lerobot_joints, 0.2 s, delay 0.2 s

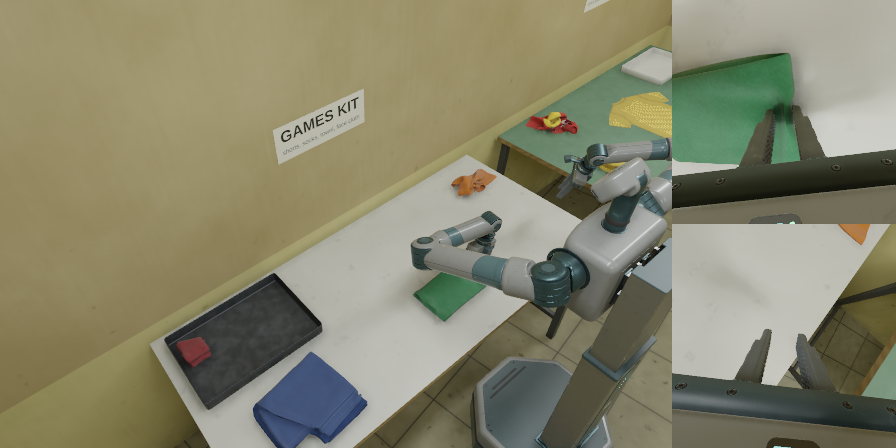R joints 35 94 -48 132 69 -63 15, 448 -482 170, 35 1 -94, 48 -86 17, 38. L joints 71 15 -100 109 69 -96 97, 462 45 21, 0 23 -97, 0 -97 -23, 27. Torso joints 754. Base. Camera -313 1221 1625, 59 -40 -70, -61 -79 -6
{"right_j1.pos": 34.7, "right_j2.pos": 94.3, "right_j3.pos": -48.0, "right_j4.pos": 132.4, "right_j5.pos": 69.3, "right_j6.pos": -62.6, "right_j7.pos": 14.7, "right_grip.pos": 29, "left_j1.pos": 71.3, "left_j2.pos": 15.4, "left_j3.pos": -99.6, "left_j4.pos": 109.3, "left_j5.pos": 69.1, "left_j6.pos": -95.7, "left_j7.pos": 96.7, "left_grip.pos": 21, "t1.pos": 754.3, "forward.pos": 0.0, "left.pos": 0.0, "turn_left.pos": 0.0}

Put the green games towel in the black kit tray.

{"right_j1.pos": 34.7, "right_j2.pos": 94.3, "right_j3.pos": -48.0, "right_j4.pos": 132.4, "right_j5.pos": 69.3, "right_j6.pos": -62.7, "right_j7.pos": 14.7, "right_grip.pos": 29, "left_j1.pos": 71.2, "left_j2.pos": 15.8, "left_j3.pos": -99.7, "left_j4.pos": 109.5, "left_j5.pos": 69.0, "left_j6.pos": -95.6, "left_j7.pos": 96.5, "left_grip.pos": 17, "t1.pos": 754.1, "forward.pos": 0.0, "left.pos": 0.0, "turn_left.pos": 0.0}
